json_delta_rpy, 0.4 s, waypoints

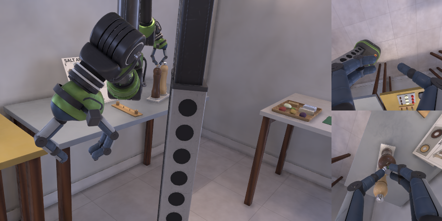R 7 -784 254, 1 0 -100, 100 -7 1, 9, tips 0 -13 145, 12 13 146, -12 14 146. L 119 550 313, 0 0 -100, 87 50 0, 42, tips 0 30 129, 12 -29 131, -12 -29 131. Base. Camera -26 1031 605, -2 -94 -35, -100 -1 9

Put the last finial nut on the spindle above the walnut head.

{"right": {"position": {"x": 0.4, "y": 0.6, "z": 1.7}, "rotation": {"roll": -0.3, "pitch": 0.4, "yaw": 58.2}, "grip": 0.05, "thumb": {"thumb_x": 0.0, "thumb_y": 1.4, "thumb_z": 0.0}, "index": {"index_x": 0.0, "index_y": -1.1, "index_z": 0.0}, "middle": {"middle_x": 0.0, "middle_y": -2.0, "middle_z": 0.0}}, "left": {"position": {"x": 0.3, "y": 1.2, "z": -0.7}, "thumb": {"thumb_x": 0.0, "thumb_y": 0.0, "thumb_z": -0.1}, "index": {"index_x": 0.0, "index_y": 0.2, "index_z": 0.0}, "middle": {"middle_x": 0.0, "middle_y": 0.3, "middle_z": 0.0}}, "base": {"forward": -0.1, "left": -0.1, "turn_left": 0.0}}
